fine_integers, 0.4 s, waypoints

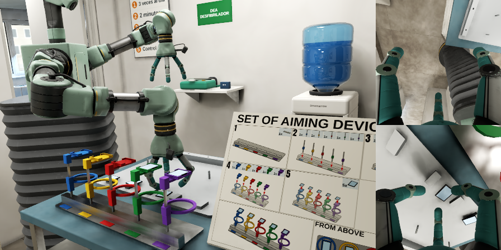R 433 -481 44, 0 0 -100, -91 40 0, 56, tips 0 -36 137, 31 18 137, -31 18 136. L 449 64 307, 0 0 -100, 0 -100 0, 142, tips 0 82 147, 71 -41 147, -71 -41 147. Base. Camera 455 -1375 407, 4 98 -21, 100 -6 -6
43250,-48086,4358,17142,-26308,-11,5569,0,-3616,13706,3115,1795,13717,-3079,1751,13646,44864,6386,30695,-31398,-14,33,14210,0,8201,14657,7108,-4104,14653,-7110,-4104,14653,0,0,0

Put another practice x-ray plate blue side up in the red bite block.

42981,-47638,4391,19288,-24769,-56,5858,0,-3716,13906,3215,1895,13917,-3279,1851,13946,44865,6371,30690,-31391,-12,23,14210,0,8202,14656,7110,-4105,14652,-7110,-4104,14653,4,1,3
